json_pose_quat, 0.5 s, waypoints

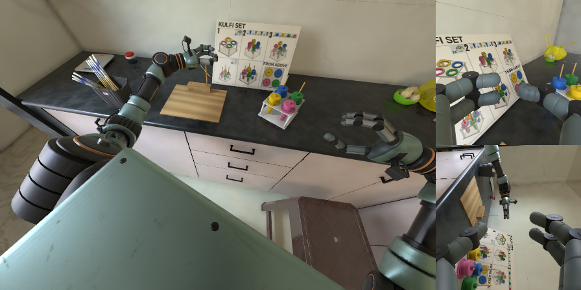R 479 -102 252, 0 100 0, 0 0 100, 52, tips 0 -35 146, 12 34 147, -12 34 147. L 692 410 225, 82 -57 1, -57 -82 0, 18, tips 0 18 129, 12 -17 131, -12 -17 130. Base. Head 32 57. Camera 113 38 544, 46 29 -84, 53 -85 0
{"right": {"position": [0.479, -0.102, 0.252], "rotation": [0.000, -0.001, -0.708, -0.706], "gripper": 0.052, "thumb": [0.000, -0.035, 0.146], "index": [0.012, 0.034, 0.147], "middle": [-0.012, 0.034, 0.147]}, "left": {"position": [0.692, 0.410, 0.225], "rotation": [0.209, 0.673, -0.209, 0.677], "gripper": 0.018, "thumb": [0.000, 0.018, 0.129], "index": [0.012, -0.017, 0.131], "middle": [-0.012, -0.017, 0.130]}, "base": [0.000, 0.000, 0.000], "head": [0.557, 0.995]}

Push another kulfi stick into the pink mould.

{"right": {"gripper": 0.053, "thumb": [0.000, -0.036, 0.146], "index": [0.012, 0.035, 0.147], "middle": [-0.012, 0.035, 0.147]}, "left": {"position": [0.680, 0.472, 0.198], "rotation": [0.207, 0.673, -0.207, 0.679], "thumb": [0.000, 0.019, 0.130], "middle": [-0.012, -0.016, 0.130]}}
